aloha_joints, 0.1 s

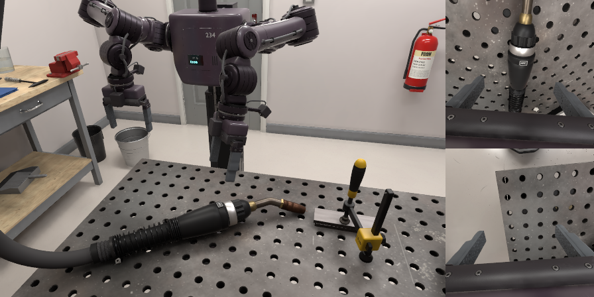R joints 119 15 -113 75 -83 30 146, 557 -90 1040, 0 0 -100, 0 100 0, 110. L joints 110 31 -110 61 -71 18 69, 680 228 1021, 27 -15 -95, 80 59 14, 110. Torso joints 699. Camera 1279 426 1441, -82 -26 -51, -28 96 -4
[1.914, 0.541, -1.916, 1.073, -1.236, 0.319, 1.202, 1.00, 2.073, 0.259, -1.976, 1.301, -1.452, 0.532, 2.546, 1.00, 0.699]

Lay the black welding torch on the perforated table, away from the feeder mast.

[1.920, 0.543, -1.912, 1.073, -1.245, 0.320, 1.199, 1.00, 2.081, 0.255, -1.975, 1.296, -1.460, 0.540, 2.541, 1.00, 0.676]
